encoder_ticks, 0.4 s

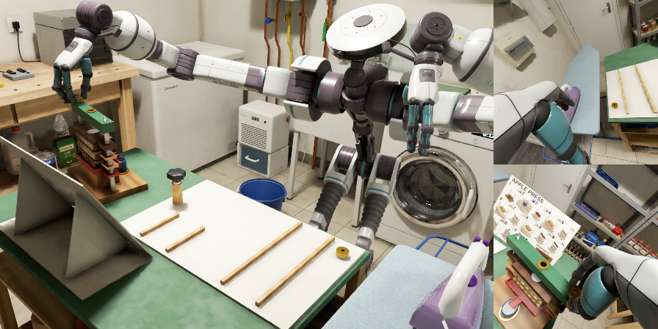R joints 145 80 -79 80 85 -83 4, 707 -701 266, -1 0 -100, 100 -9 -1, 22, tips 21 37 153, 33 78 154, 9 80 154. L joints 151 65 -70 136 91 -112 86, 514 252 286, 0 0 -100, -94 -34 0, 119, tips 21 14 152, 30 -130 154, 6 -130 154. Torso joints 280. Camera 1583 394 684, -78 -44 -44, -50 87 3
3702,2959,1144,2961,3018,1101,2098,22,21,37,153,33,78,154,9,80,154,3769,2786,1254,3597,3084,776,3027,119,21,14,152,30,-130,154,6,-130,154,280

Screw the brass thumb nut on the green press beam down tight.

3714,2927,1112,3051,2744,938,2650,7,22,46,150,32,73,153,9,74,152,3768,2788,1253,3599,3082,777,3027,119,21,14,152,30,-130,154,6,-130,154,282
